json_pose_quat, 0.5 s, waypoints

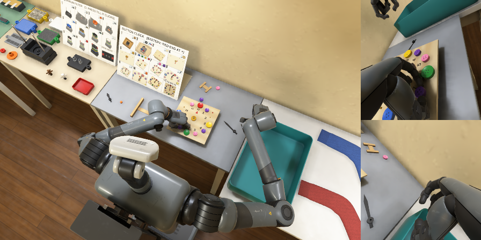R 611 -233 145, 0 0 -100, 97 23 0, 18, tips 17 23 107, 26 70 109, 6 43 75, -13 40 67. L 445 93 42, 0 0 -100, -55 84 0, 8, tips 18 -28 108, 25 -62 109, 6 -44 68, -13 -41 60. Base. Camera -41 -221 1283, 38 24 -89, 48 -88 -4
{"right": {"position": [0.611, -0.233, 0.145], "rotation": [0.000, -0.619, -0.786, 0.000], "gripper": 0.018, "thumb": [0.017, 0.023, 0.107], "index": [0.026, 0.070, 0.109], "middle": [0.006, 0.043, 0.075], "ring": [-0.013, 0.040, 0.067]}, "left": {"position": [0.445, 0.093, 0.042], "rotation": [0.002, -0.286, 0.958, -0.001], "gripper": 0.008, "thumb": [0.018, -0.028, 0.108], "index": [0.025, -0.062, 0.109], "middle": [0.006, -0.044, 0.068], "ring": [-0.013, -0.041, 0.060]}, "base": [0.000, 0.000, 0.000]}

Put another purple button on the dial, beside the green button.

{"right": {"thumb": [0.018, 0.023, 0.107], "index": [0.026, 0.071, 0.110], "ring": [-0.013, 0.040, 0.066]}, "left": {"position": [0.445, 0.093, 0.041], "gripper": 0.019, "thumb": [0.017, -0.019, 0.109], "index": [0.026, -0.071, 0.109], "middle": [0.006, -0.044, 0.071], "ring": [-0.013, -0.040, 0.062]}}
